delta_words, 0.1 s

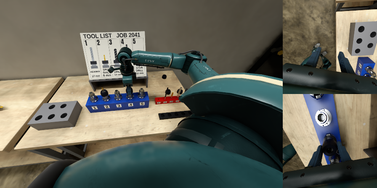R -73 391 415, 0 100 0, -10 0 99, 41. L -502 283 102, 0 100 0, 17 0 99, 50. Base. Head -40 46. Camera 1335, 0 72 70, 100 0 0

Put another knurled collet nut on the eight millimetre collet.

R down 2 away 1 cw 10 close 10 L right 0 tipaway 0 B500500500 E500500
